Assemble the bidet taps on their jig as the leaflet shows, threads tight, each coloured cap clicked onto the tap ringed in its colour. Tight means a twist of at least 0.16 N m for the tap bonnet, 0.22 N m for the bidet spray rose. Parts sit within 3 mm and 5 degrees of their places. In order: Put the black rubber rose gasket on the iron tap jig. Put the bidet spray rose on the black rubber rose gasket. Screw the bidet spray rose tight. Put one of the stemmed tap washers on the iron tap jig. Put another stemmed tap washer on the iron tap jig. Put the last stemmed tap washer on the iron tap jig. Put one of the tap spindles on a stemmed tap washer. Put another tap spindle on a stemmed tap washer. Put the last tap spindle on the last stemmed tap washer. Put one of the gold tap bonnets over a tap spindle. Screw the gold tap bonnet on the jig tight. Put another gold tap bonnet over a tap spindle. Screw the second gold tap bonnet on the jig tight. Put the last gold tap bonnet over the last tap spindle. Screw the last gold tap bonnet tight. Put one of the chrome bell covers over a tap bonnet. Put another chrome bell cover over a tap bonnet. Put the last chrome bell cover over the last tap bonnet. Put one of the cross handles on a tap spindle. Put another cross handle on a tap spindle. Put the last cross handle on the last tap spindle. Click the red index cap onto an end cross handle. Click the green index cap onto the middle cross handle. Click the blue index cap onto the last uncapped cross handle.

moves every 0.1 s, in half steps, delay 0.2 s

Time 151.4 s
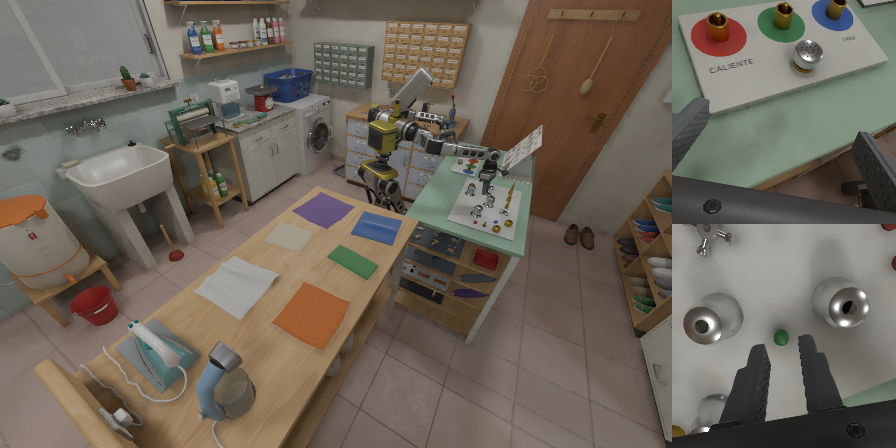C538 R705707578510599487428498431026e629648601 L717711755534563430410500456110e627670809

R476502411499526496500e510514498
R477508417499524496500e514518497
R481516424497522497500e520516497
R488526443498514499500e522518499
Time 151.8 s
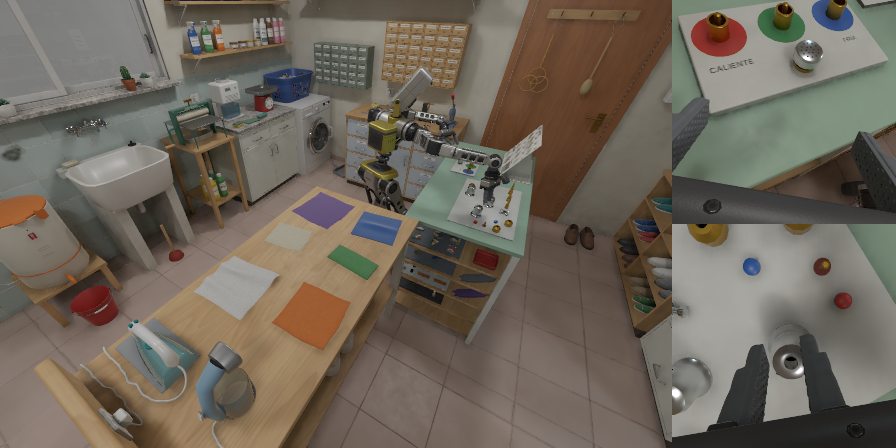C538 R700707558510598484415500447026e631650601 L717711755534563430410500456110e627670809

R495538462
R501544473
R503546481
R503536487
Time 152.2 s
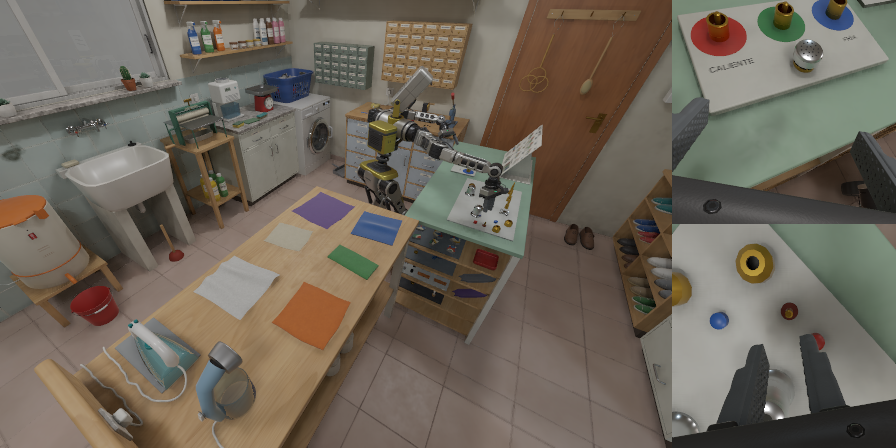C538 R697714547509598483411500454026e636655600 L717711755534563430410500456110e627670809

R502524491
hold
hold
R500500500
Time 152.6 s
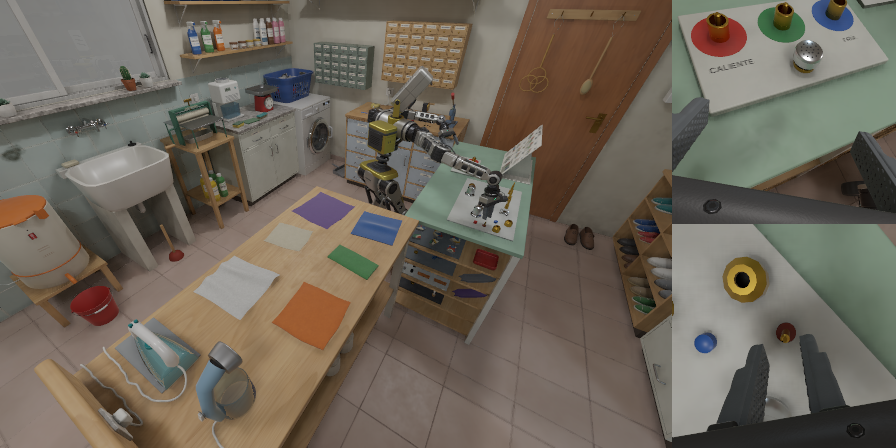C538 R698721544509598482411500454026e639658600 L717711755534563430410500456110e627670809

hold
R500502500500502500497
R502508500
R501516498500500500496
R501524498500498500496
